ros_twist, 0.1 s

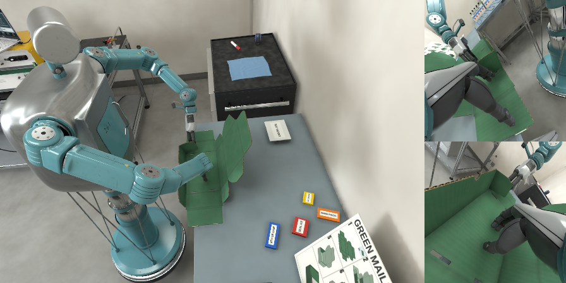R 441 -18 18, 7 2 -100, -6 100 1, 40, tips 15 19 124, 21 74 126, 5 74 125. L 379 212 29, 0 0 -100, -8 100 0, 96, tips 15 13 123, 22 -109 123, 4 -107 125. Base. Camera 542 -791 988, -5 71 -70, 100 -3 -9

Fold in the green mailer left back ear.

right_twist: {linear: {x: 0.000, y: 0.000, z: 0.000}, angular: {x: 0.00, y: 0.00, z: 0.00}}
right_gripper: {position: 0.037}
right_thumb: {thumb_x: 0.000, thumb_y: 0.000, thumb_z: 0.000}
right_index: {index_x: 0.000, index_y: 0.000, index_z: 0.000}
right_middle: {middle_x: 0.000, middle_y: 0.000, middle_z: 0.000}
left_twist: {linear: {x: 0.112, y: 0.198, z: 0.011}, angular: {x: -0.01, y: -0.01, z: 0.44}}
left_gripper: {position: 0.096}
left_thumb: {thumb_x: 0.000, thumb_y: 0.000, thumb_z: 0.000}
left_index: {index_x: -0.008, index_y: 0.010, index_z: 0.006}
left_middle: {middle_x: 0.000, middle_y: 0.000, middle_z: 0.000}
cmd_vel: {linear: {x: 0.000, y: 0.000}, angular: {z: 0.00}}
